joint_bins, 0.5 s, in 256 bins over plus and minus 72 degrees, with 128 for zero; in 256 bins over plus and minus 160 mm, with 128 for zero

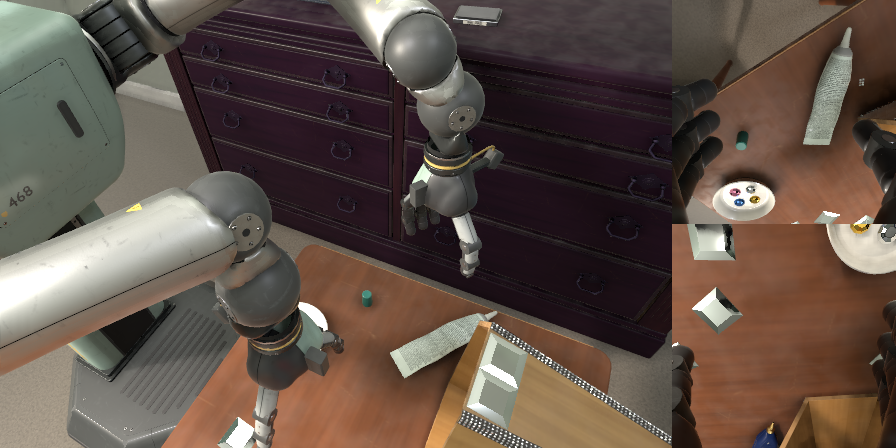R joints 105 16 -101 87 -84 14 70, 556 -63 122, 0 0 -100, 0 100 0, 126, tips 0 -75 145, 23 74 147, 0 74 147, -23 74 147. L joints 118 26 -126 77 -68 28 -75, 652 220 150, 7 -5 -100, 81 -58 9, 95, tips 0 59 146, 23 -53 147, 0 -53 147, -23 -53 147. Torso joints 497. Camera 757 -224 698, -37 56 -75, 88 47 -8

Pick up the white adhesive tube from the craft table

128 128 128 128 128 128 128 255 128 128 128 128 128 128 128 128 128 128 128 128 122 119 126 113 130 131 124 132 128 119 128 128 136 128 128 136 128 128 136 128 128
